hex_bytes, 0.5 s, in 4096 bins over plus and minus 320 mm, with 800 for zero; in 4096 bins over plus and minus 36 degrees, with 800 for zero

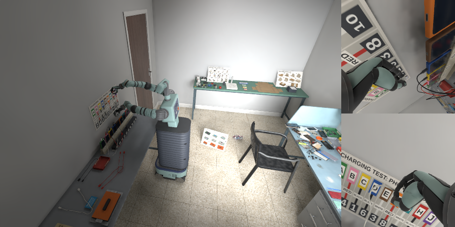R -647 840 1666, -46 85 -25, -88 -39 27, 0, tips 15 32 91, 17 44 92, 5 37 55. L -657 1118 1642, -6 31 -95, 100 0 -7, 4, tips 13 -29 105, 18 -45 105, 3 -45 105. Base. Camera 2147, -1 55 83, 100 1 0

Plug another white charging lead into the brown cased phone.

8187C684184D88482BFE680080080080080080080080080081C7FC7FD80D801805FF380A7B47DC7FC8307E98028187ED800800800
